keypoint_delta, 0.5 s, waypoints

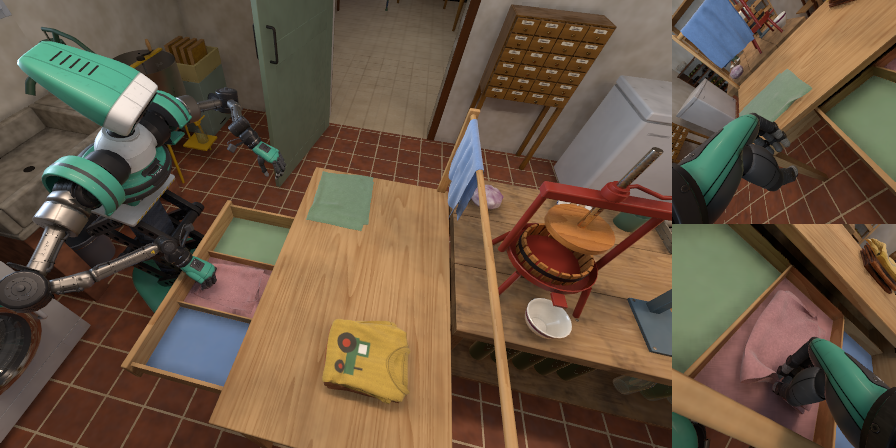R -423 1022 578, -13 99 3, 97 13 -22, 0, tips 16 36 125, 22 50 126, 4 50 127, -12 47 122, -28 49 109. L -222 849 970, 6 100 -2, -95 7 31, 31, tips 15 -24 125, 21 -69 126, 4 -70 125, -13 -70 122, -27 -72 109. Base. Camera 1732, 4 76 64, 100 -5 0

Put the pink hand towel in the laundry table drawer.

R502506499495499502504501500t501519493i498490495m500493496r500500500l500501500 L500500500496500501504500498t500500500i500500500m500500500r500500500l500500500 B500500500
